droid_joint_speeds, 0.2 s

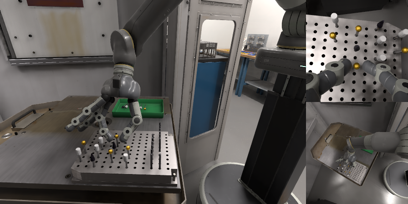R joints -1 58 -23 83 52 61 -52, 749 -36 79, 27 42 -86, 90 -42 8, 17, tips 0 -21 176, 30 124 157, 0 19 178, -30 119 162. Torso joints 854. Base. Camera 806 362 359, -36 -84 -41, -92 40 0

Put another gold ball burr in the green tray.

[0.01, 0.05, 0.02, -0.02, 0.03, -0.03, -0.01, 0.95, 0.000, 0.021, 0.000, 0.000, 0.000, 0.000, 0.000, -0.020, 0.000, 0.000, 0.000, 0.000, 0.000, 0.000, 0.000, 0.00]
